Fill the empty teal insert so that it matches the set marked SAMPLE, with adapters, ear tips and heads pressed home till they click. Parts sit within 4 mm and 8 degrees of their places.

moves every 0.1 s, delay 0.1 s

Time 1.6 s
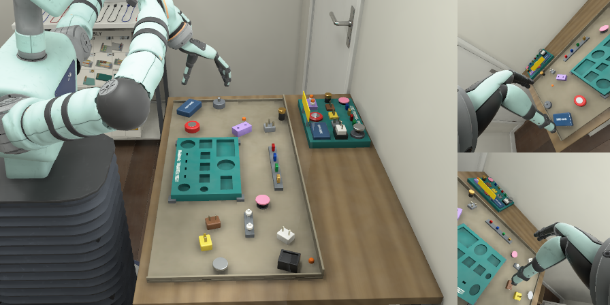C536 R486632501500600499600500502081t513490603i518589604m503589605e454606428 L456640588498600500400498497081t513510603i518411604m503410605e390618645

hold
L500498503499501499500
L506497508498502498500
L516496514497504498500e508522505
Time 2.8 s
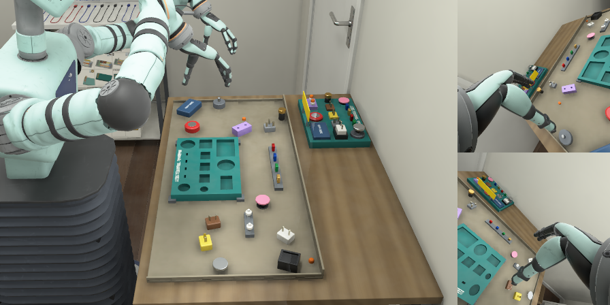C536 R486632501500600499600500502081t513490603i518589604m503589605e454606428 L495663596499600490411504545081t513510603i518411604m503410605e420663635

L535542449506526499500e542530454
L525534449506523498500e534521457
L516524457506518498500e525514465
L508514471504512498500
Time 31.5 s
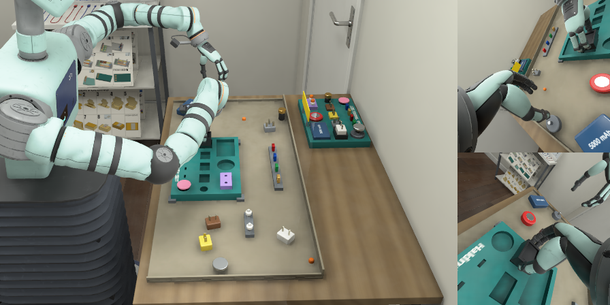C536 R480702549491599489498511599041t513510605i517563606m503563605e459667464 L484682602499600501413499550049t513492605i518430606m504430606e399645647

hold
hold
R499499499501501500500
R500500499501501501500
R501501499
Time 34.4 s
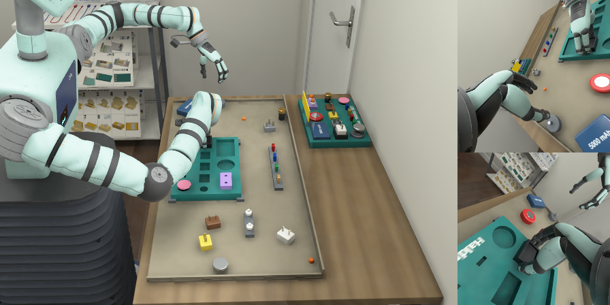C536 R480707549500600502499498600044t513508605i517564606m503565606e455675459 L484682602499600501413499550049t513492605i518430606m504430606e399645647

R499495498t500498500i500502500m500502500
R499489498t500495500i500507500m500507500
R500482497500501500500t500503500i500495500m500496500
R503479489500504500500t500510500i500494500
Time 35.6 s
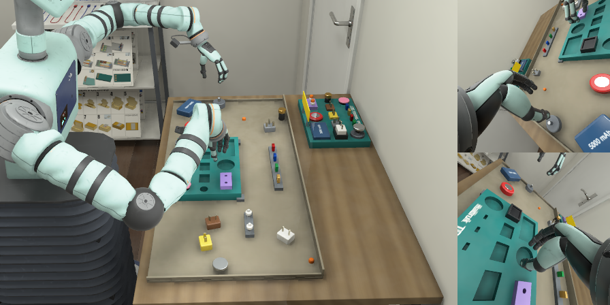C536 R494699515501600501543499590027t513519604i517557605m503560605e452673430 L484682602499600501413499550049t513492605i518430606m504430606e399645647

R517503454499517500500m500501500
R516502453499517500500
R516501453500518500500m500501500
R516501455500518500500
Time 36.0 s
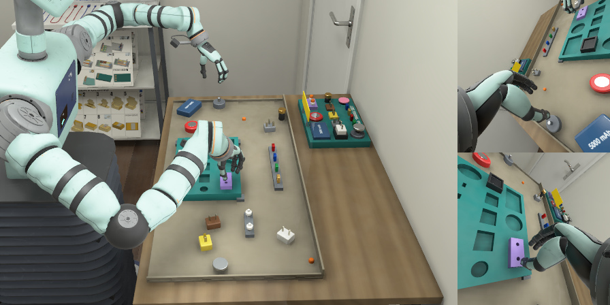C536 R501701495500600500565500576029t513518604i518560605m503560605e446672417 L484682602499600501413499550049t513492605i518430606m504430606e399645647

R516502456499517500500
R515503458499516500500
R514502462499515499500
R511502471499512499500
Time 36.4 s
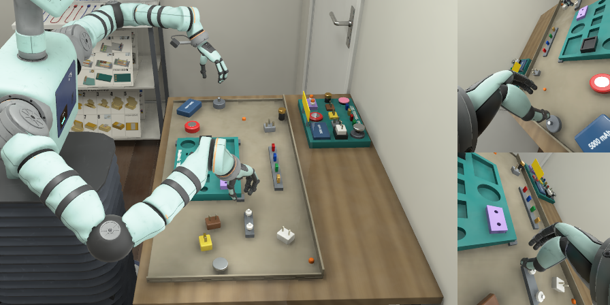C536 R508702477500600499582500557029t513518604i518560605m503560605e441670409 L484682602499600501413499550049t513492605i518430606m504430606e399645647

R508502481500508499500
R504501490
hold
hold
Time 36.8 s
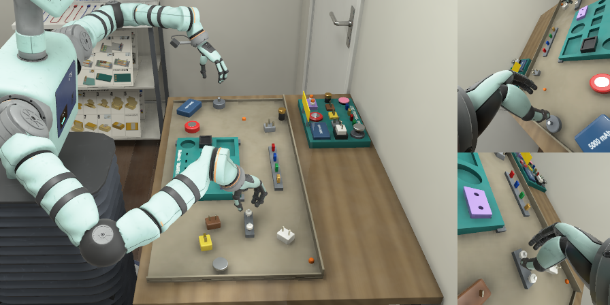C536 R511703471501600499586499551029t513518604i518560605m503560605e439670407 L484682602499600501413499550049t513492605i518430606m504430606e399645647

hold
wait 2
R499499501
hold
hold
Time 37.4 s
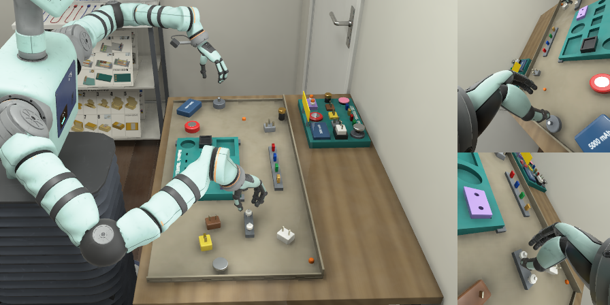C536 R511703472501600499586499552029t513518604i518560605m503560605e440670408 L484682602499600501413499550049t513492605i518430606m504430606e399645647

hold
R499503499500500501500
R499509498
R500512498
R500511499
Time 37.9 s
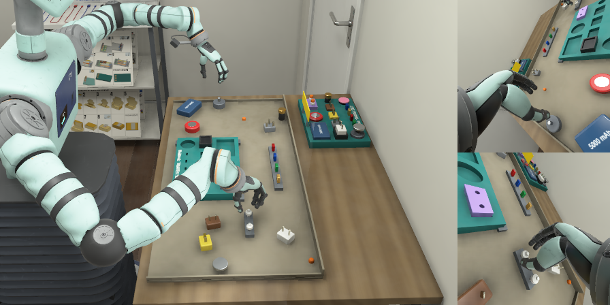C536 R511706472500600499586500552029t513518604i518560605m503560605e439672408 L484682602499600501413499550049t513492605i518430606m504430606e399645647

R500506499499500500500
R499501499
hold
Rt500503500i500498500m500498500
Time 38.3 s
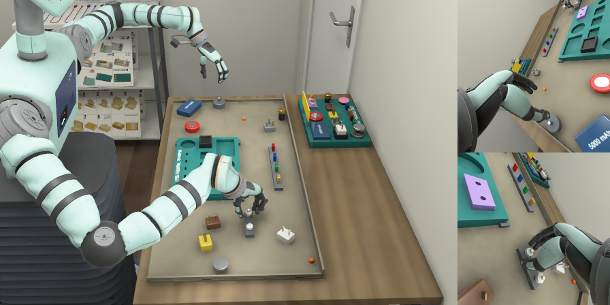C536 R511709471500600498586501552029t513518604i518560605m503560605e439672408 L484682602499600501413499550049t513492605i518430606m504430606e399645647

R500499500t500505500i500496500m500496500
Ri500496500m500496500
Rt500504500i500496500m500496500
Rt500504500i500496500m500496500
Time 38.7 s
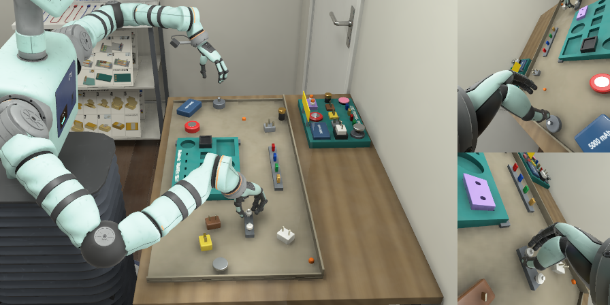C536 R512709471500600498586501552021t513523604i518556605m503557605e439672409 L484682602499600501413499550049t513492605i518430606m504430606e399645647

Ri500496500m500496500
Rt500503500i500496500m500496500
Rt500504500i500496500m500496500
Ri500495500m500496500
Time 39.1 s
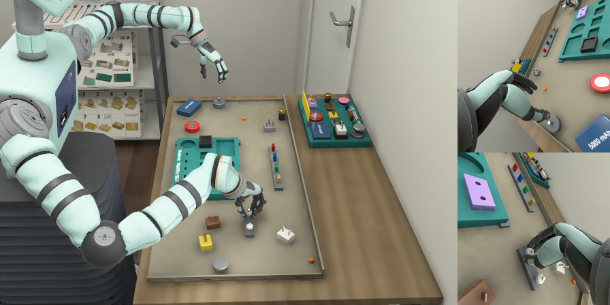C536 R512709472500600498586501552013t513526604i518552605m503552605e439672409 L484682602499600501413499550049t513492605i518430606m504430606e399645647

Rt500499500i500501500m500495500
Ri500501500m500495500
Rt500502499i500498499m501500500
Rt500508498i500494498m500501499
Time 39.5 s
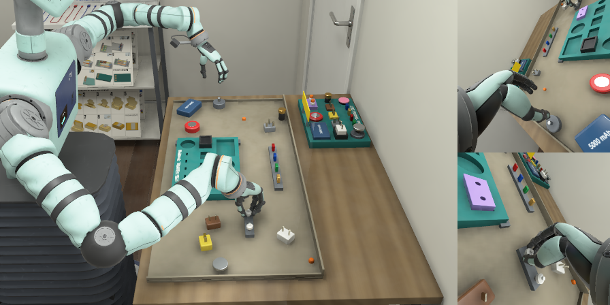C536 R512709472500600498586501552012t513525605i518552606m503547606e439672409 L484682602499600501413499550049t513492605i518430606m504430606e399645647

Rt500509498m500500499
R499498500t500507498i500495499
R498491501t501507498m500498499
R496484504501500500500t501508498i499494498m500497499
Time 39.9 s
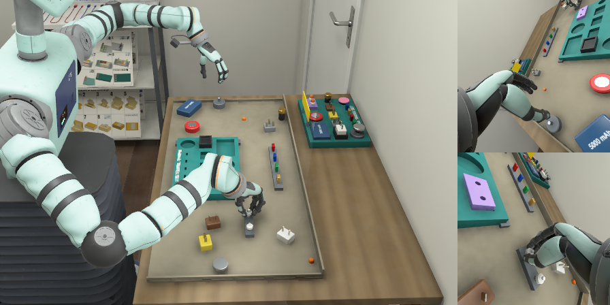C536 R511709472500600498586501552010t513527604i518550605m503549605e439672409 L484682602499600501413499550049t513492605i518430606m504430606e399645647

R491482515502500498500
R485482527503500497500e504505507
R479482535504500497500i500494498
R476483539504500496500t501510497i500493498
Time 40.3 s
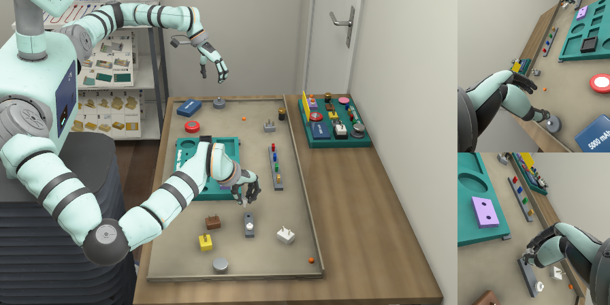C536 R507701480503600502586497551009t513527604i517550605m503548605e441673411 L484682602499600501413499550049t513492605i518430606m504430606e399645647

R477486538504500496500t501511497i500492498
R480490532504500497500
R486500521m501497499
R493507511i499492497
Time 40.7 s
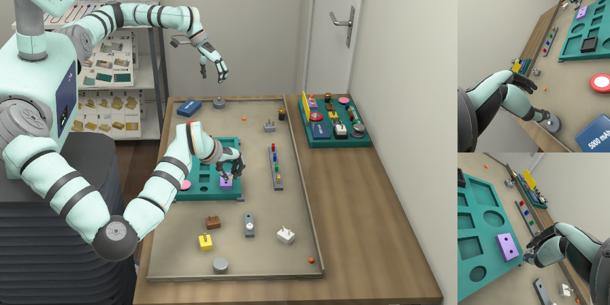C536 R498697496508599507585489551009t513528604i518550606m503549605e443676416 L484682602499600501413499550049t513492605i518430606m504430606e399645647

R497506503501499500500t501509498
R498502500t501507498i499494498m500498499
Rt502508498
hold
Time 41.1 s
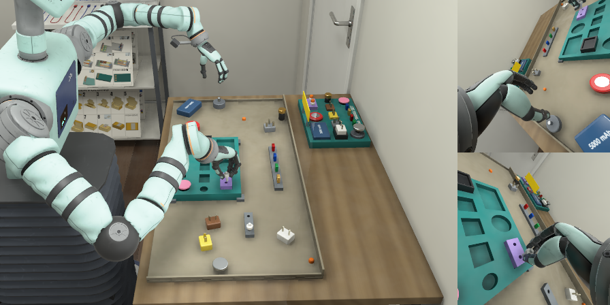C536 R497699498508599508585489551009t513527605i518549606m504548605e442677417 L484682602499600501413499550049t513492605i518430606m504430606e399645647

hold
hold
R500499498
hold
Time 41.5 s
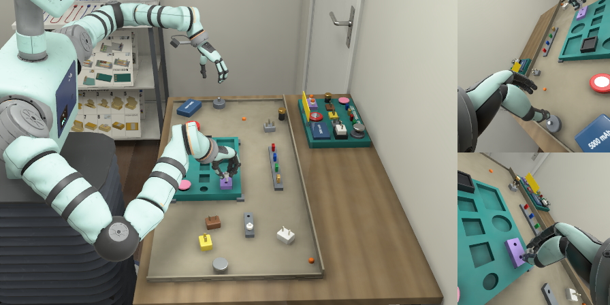C536 R497699498508599508585489552009t513527605i518550606m504548605e442677417 L484682602499600501413499550049t513492605i518430606m504430606e399645647

hold
hold
R498500499502501499500
R496502499504501499500
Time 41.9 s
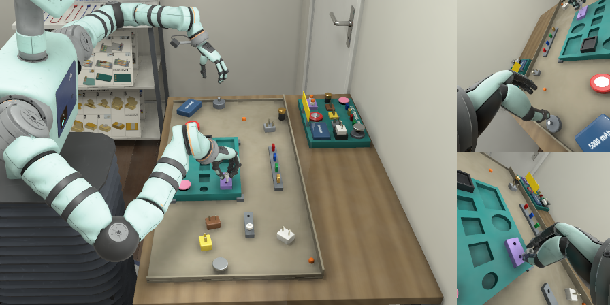C536 R497700497509599509585488551009t513527605i518550606m504548605e442678416 L484682602499600501413499550049t513492605i518430606m504430606e399645647

R497502499503500499500
R498501499
R498500499
R497499498
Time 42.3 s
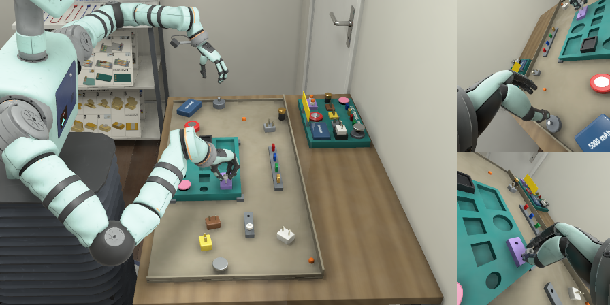C536 R496701497509599511585486551009t513527605i518550606m504548605e440679416 L484682602499600501413499550049t513492605i518430606m504430606e399645647

R497499498
R498499499499500501500
R500500500496500504500
R501501501495500506500
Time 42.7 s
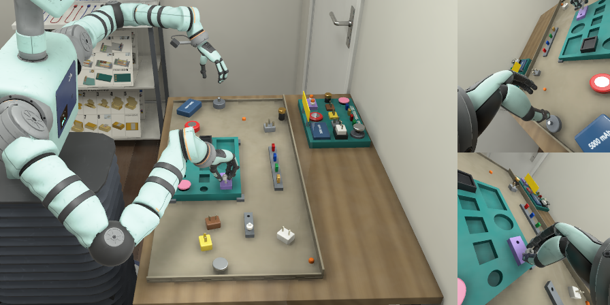C536 R496701497507599509585490551009t513527605i518550606m504548605e441678416 L484682602499600501413499550049t513492605i518430606m504430606e399645647

R501503501495500505500
R500504501496500504500
R500504501497500502500
R499503500
